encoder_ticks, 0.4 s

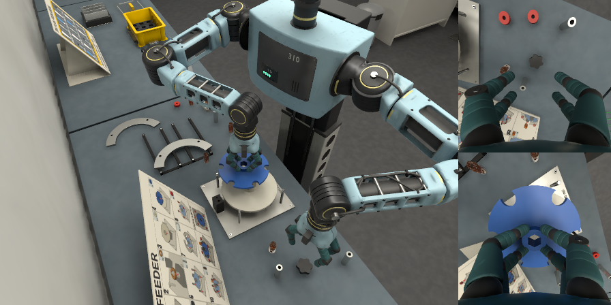R joints 81 13 -92 115 -99 90 149, 306 35 999, 0 0 -100, -68 73 0, 14, tips 19 -15 130, 19 16 130, -19 16 130, -19 -17 130. L joints 62 83 -70 123 83 -86 -50, 381 334 1000, 0 0 -100, 0 100 0, 60, tips 19 38 131, 19 -38 131, -19 -38 131, -19 38 131. Torso joints 778. Base. Camera 749 446 1753, -45 -48 -76, -72 70 -2
2975,2193,1000,3355,919,3072,3748,14,19,-15,130,19,16,130,-19,16,130,-19,-17,130,2758,2993,1254,3451,2993,1074,1477,60,19,38,131,19,-38,131,-19,-38,131,-19,38,131,778,0,0,2048

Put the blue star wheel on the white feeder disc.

2961,2133,987,3293,900,3057,3746,1,18,-4,126,20,-4,121,-18,-4,120,-18,4,120,2758,2993,1254,3452,2993,1074,1478,60,19,39,131,19,-38,131,-19,-38,131,-19,38,131,779,0,0,2048
